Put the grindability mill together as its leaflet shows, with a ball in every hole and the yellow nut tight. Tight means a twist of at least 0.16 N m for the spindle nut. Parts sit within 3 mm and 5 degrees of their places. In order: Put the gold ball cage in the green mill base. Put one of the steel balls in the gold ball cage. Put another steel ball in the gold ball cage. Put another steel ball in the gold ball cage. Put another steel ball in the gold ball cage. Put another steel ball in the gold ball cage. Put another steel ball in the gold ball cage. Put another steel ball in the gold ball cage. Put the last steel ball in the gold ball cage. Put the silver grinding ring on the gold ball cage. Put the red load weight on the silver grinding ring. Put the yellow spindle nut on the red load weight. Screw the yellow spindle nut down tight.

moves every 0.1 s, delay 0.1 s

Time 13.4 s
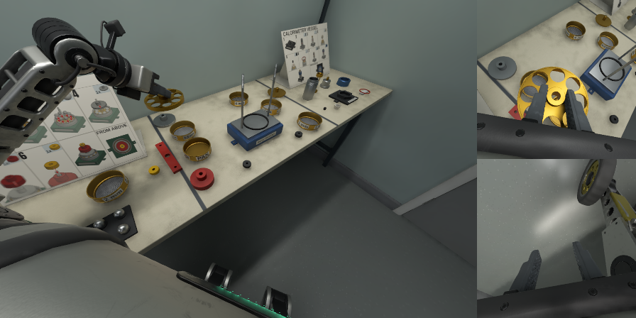C549 R581700216496598520402500482050e558589168 L445559363527569567593500463027e385555281

B469499521
L501500502 B486500510
L502501503 B498500506
B502500512
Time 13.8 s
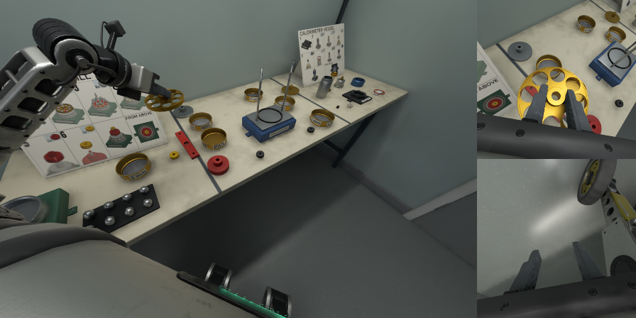C549 R581700216496598520402500482050e558589168 L445559363527570567593500463027e385554282

B501500523
L499498498 B500500534
B500500544
B500500552
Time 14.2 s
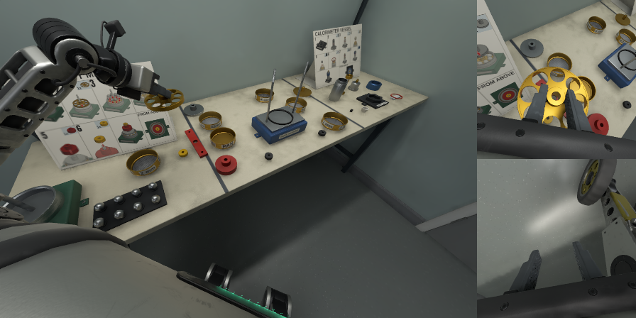C550 R581700216496598520402500482050e558589168 L445559363527570567593500463027e385555281

L499499500 B499500559
B499500566
L499499499 B500500572
R500500501 B500500576
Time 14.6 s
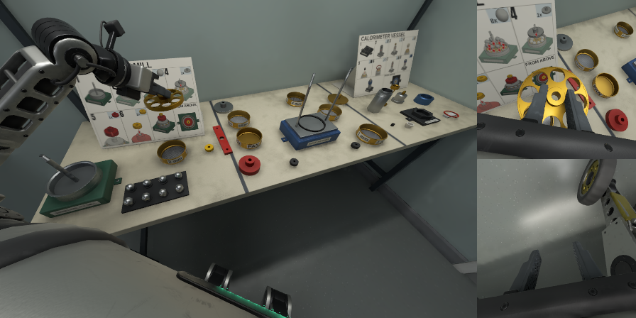C549 R581700216496598520402500482050e558589168 L445559363527569567593500463027e385555281

B500500578
L500499499500499500500 B500500578
B500500578
L500499500 B500500576
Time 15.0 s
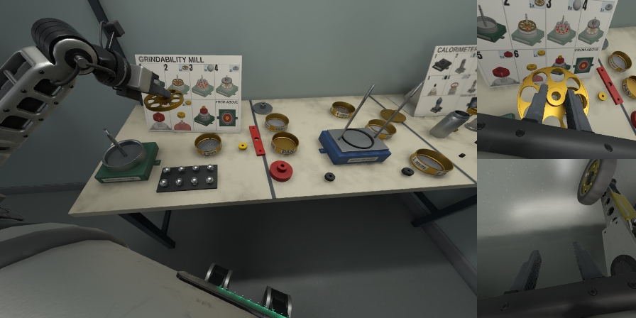C550 R581700216496598520402500482050e558589168 L445559362526570567593500464027e385555281

B500500573
B500500568
B500500562
B500500555
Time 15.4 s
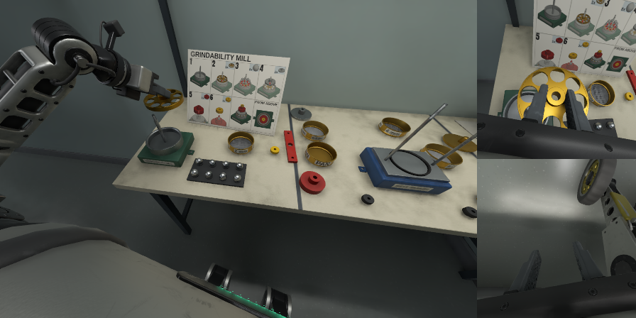C550 R581700216496598520402500482050e558589168 L445559363526570567593500464027e385555281

L501499500 B500500547
R500500499 B500500538
L501499500 B500500528
B500500517
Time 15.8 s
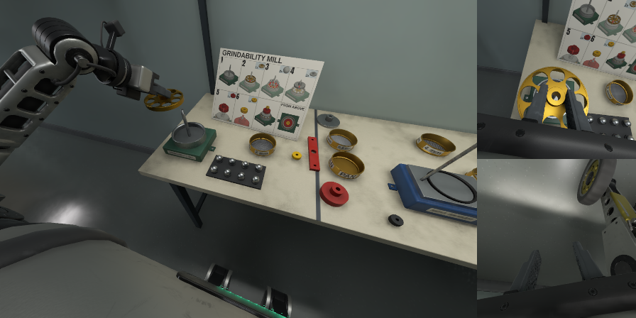C550 R581700216496598520402500482050e558589168 L445559363526570567593500464027e385554282

R500500499 L501499500500501500500
hold
L501499500
hold
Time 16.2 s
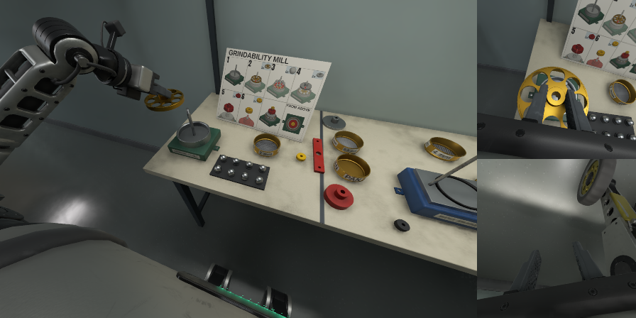C550 R581700215496598520402500482050e558589168 L445559363527570566593500463027e385554282

L500499500
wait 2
L501504492
L501510483
L501515476
